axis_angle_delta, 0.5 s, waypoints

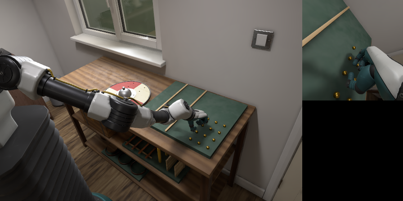R 212 -777 53, -9 -18 -98, 76 -65 5, 10, tips 17 29 107, 18 65 108, 6 44 75, -10 40 66, -22 39 60. Base. Camera -532 -626 814, 79 7 -60, 0 -99 -11

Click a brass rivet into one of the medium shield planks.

position: -0.3 -0.4 -0.9; rotation: -0.75 0.08 0.66 1.1; gripper: 1.1; thumb: 0.0 0.0 0.0; index: 0.0 0.0 0.0; middle: 0.0 0.0 0.0; ring: 0.0 0.0 0.0; little: 0.0 0.0 0.0
base: 0.0 0.0 0.0
